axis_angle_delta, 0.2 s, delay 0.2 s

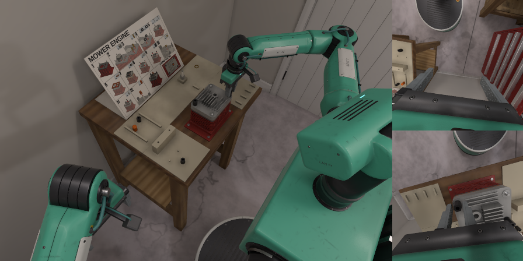R 463 -360 159, 0 0 -100, 7 100 0, 24. L 420 298 329, 0 0 -100, 0 100 0, 110. Base. Camera 181 337 971, 29 -47 -83, -82 -58 4

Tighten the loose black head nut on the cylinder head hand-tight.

right position: 0.0 0.0 0.0; rotation: 0.00 0.01 -1.00 18.7; gripper: 0.0
left position: 0.0 0.0 0.0; rotation: -0.12 -0.98 -0.13 0.1
base: 0.0 0.0 0.0
